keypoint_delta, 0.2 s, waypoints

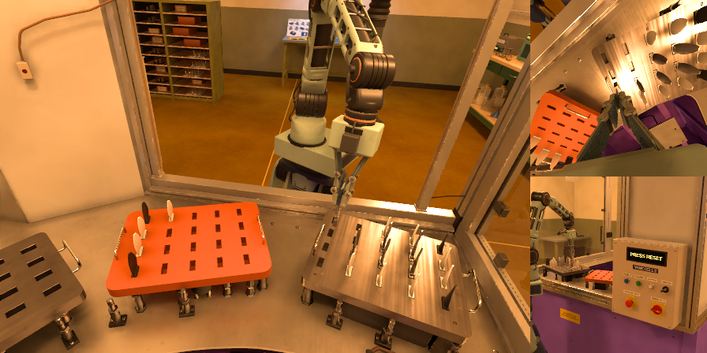R 188 408 549, -6 99 -10, 86 0 -51, 5. Base. Camera 637, 2 54 84, 100 -3 0

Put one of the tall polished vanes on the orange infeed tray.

R445501501505500496497500504 B500500500
